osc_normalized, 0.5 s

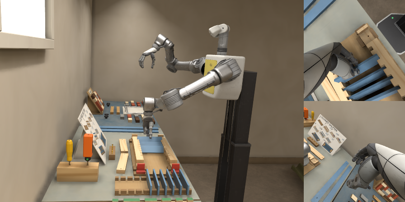R 503 -324 1366, 0 1 -100, 98 21 0, 62, tips 12 12 134, 25 90 136, 6 89 136, -11 90 131. L 496 2 910, -2 65 -76, -1 76 65, 3, tips 17 -41 135, 26 -60 136, 7 -61 135, -12 -47 60. Base. Camera 748 1664 1475, -14 -97 -18, -99 14 6

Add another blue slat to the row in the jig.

[0.000, 0.000, 0.000, 0.000, 0.000, 0.000, -0.19, 0.000, 0.000, 0.000, 0.000, 0.000, 0.000, 0.000, 0.000, 0.000, 0.000, 0.000, 0.000, 0.001, 0.079, -0.086, 0.000, 0.000, 0.000, 1.00, 0.000, -0.001, 0.000, 0.000, 0.000, 0.000, 0.000, 0.000, 0.000, 0.000, 0.000, 0.000, 0.000, 0.000, 0.000]
